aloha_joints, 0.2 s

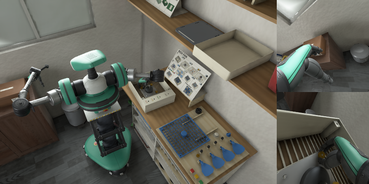R joints 82 129 -123 113 135 -35 -95, 167 -473 810, 1 0 -100, 80 60 1, 19, tips 14 30 124, 24 63 125, 6 65 125, -10 41 58, -21 40 53. L joints 65 113 -49 136 77 -69 58, 365 405 1095, 0 0 -100, -91 -42 0, 96, tips 15 12 123, 21 -106 124, 4 -106 125, -13 -107 122, -28 -104 102. Torso joints 290. Base. Camera -1059 149 2271, 60 -29 -74, -43 -90 -1
[1.133, 1.979, -0.850, 2.377, 1.344, -1.210, 1.006, 1.00, 0.015, 0.012, 0.123, 0.021, -0.106, 0.124, 0.004, -0.106, 0.125, -0.013, -0.107, 0.122, -0.028, -0.104, 0.102, 1.426, 2.256, -2.152, 1.978, 2.352, -0.605, -1.650, 0.20, 0.014, 0.030, 0.124, 0.024, 0.063, 0.125, 0.006, 0.065, 0.125, -0.010, 0.041, 0.058, -0.021, 0.040, 0.053, 0.290, 0.000, 0.000, 0.000]

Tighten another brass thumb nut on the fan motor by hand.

[1.133, 1.978, -0.848, 2.377, 1.344, -1.211, 1.007, 1.00, 0.015, 0.012, 0.123, 0.021, -0.106, 0.124, 0.004, -0.106, 0.125, -0.013, -0.107, 0.122, -0.028, -0.104, 0.102, 1.453, 2.211, -2.136, 1.927, 2.319, -0.751, -1.774, 0.21, 0.014, 0.030, 0.123, 0.024, 0.064, 0.125, 0.006, 0.066, 0.125, -0.010, 0.040, 0.059, -0.021, 0.040, 0.054, 0.290, 0.000, 0.000, 0.000]
